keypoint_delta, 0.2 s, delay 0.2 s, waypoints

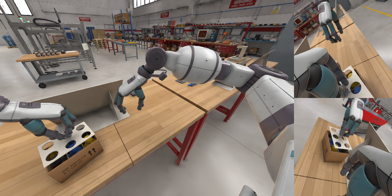R -75 311 366, 0 100 0, -97 0 -23, 54, tips 22 21 153, 30 95 154, 6 95 154. L -314 320 226, 4 100 2, -73 5 -68, 0, tips 21 -48 153, 30 -69 155, 6 -69 154. Base. Head -34 34. Camera 1346, 0 57 82, 100 0 0

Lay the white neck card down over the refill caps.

R499500500506500501497501499t500500500i500499500m500499500 L495506497510500508504500501t502492498i500507498m500502500 B500500500
